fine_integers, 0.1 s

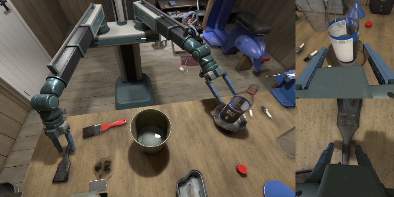R 922 -280 906, 46 -2 -89, -4 -100 0, 46. L 819 476 1014, 84 34 -43, 36 -93 -2, 80. Camera 1150 80 1514, -60 5 -80, 13 99 -3
92194,-27995,90565,30429,-651,7443,4600,81866,47552,101356,-24544,-4497,-15353,8000

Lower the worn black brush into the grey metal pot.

92205,-27944,90208,30404,-650,7542,4600,81826,47500,101051,-24488,-4486,-15430,8000
